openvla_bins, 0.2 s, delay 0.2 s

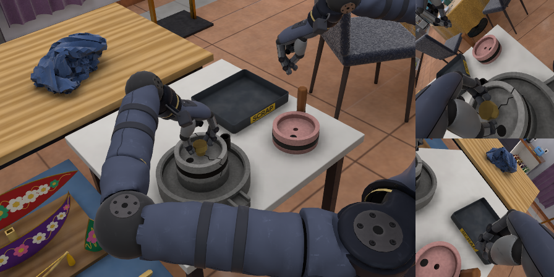R 210 -176 1087, 8 76 65, -88 -25 40, 0, tips 15 56 119, 23 48 124, 5 39 119, -10 43 56, -22 42 51. L -18 13 996, 8 76 65, -77 45 -44, 32, tips 15 -22 124, 23 -70 125, 7 -69 125, -10 -40 66, -21 -39 59. Camera 785, -8 -76 -65

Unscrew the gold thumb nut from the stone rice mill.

128 128 128 128 128 128 0 128 128 128 128 128 128 128 128 128 128 128 128 128 128 128 128 128 128 128 128 128 30 130 104 120 127 136 125 127 137 124 128 128 126 128 128 126
